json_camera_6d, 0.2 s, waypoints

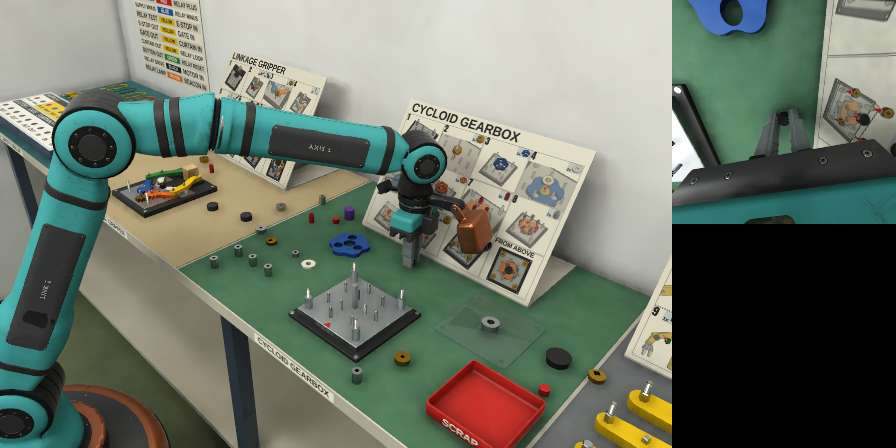R 153 71 1141, 0 87 50, 58 -41 70, 15. Base. Camera 1498, 0 -87 -50
{"arm": {"position": [0.153, 0.071, 1.141], "rotation": [-0.812, -0.290, 0.506, 0.583, -0.407, 0.703], "gripper": 0.015}, "base": [0.000, 0.000, 0.000]}

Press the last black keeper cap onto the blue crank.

{"arm": {"position": [0.154, 0.061, 1.135], "rotation": [-0.812, -0.290, 0.506, 0.583, -0.407, 0.703], "gripper": 0.000}, "base": [0.000, 0.000, 0.000]}
